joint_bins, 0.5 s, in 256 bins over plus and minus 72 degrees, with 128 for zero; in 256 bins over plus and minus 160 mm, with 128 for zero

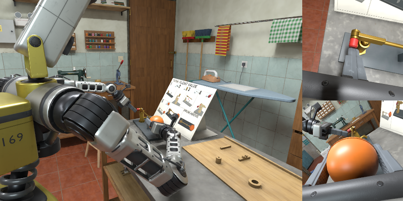R joints 37 26 -45 77 -49 27 -69, 589 -23 90, 53 85 0, 80 -50 -34, 79. L joints 82 38 -90 66 90 -39 -6, 680 201 90, 60 -36 -72, -52 -86 0, 0. Torso joints 380. Base. Camera -220 -601 472, 77 58 -26, 60 -80 1

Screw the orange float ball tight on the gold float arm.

138 135 108 128 163 121 213 179 128 128 128 128 128 128 128 1 128 128 128 128
